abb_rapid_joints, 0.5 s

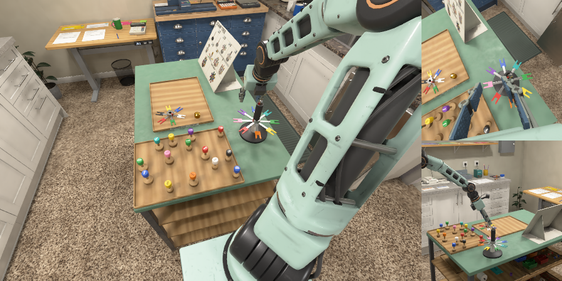R joints 58 21 41 113 -27 23 17, 553 -201 234, 46 -13 -88, -27 -96 -1, 54. Torso joints 431. Base. Head -15 50. Camera -5 115 703, 62 -17 -77, -26 -97 0
MoveAbsJ [57.7,21.3,41.3,113.5,-27.4,23.4,16.6], vmax, fine, tool0;
g_MoveTo 54.3;
Set_torso [431.0];
Set_base [0.0,0.0,0.0];
Set_head [-15.0,50.0];

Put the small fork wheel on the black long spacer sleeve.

MoveAbsJ [42.6,25.8,38.8,106.8,-33.4,29.5,25.5], vmax, fine, tool0;
Set_base [0.0,0.2,0.0];
Set_head [-14.9,49.9];
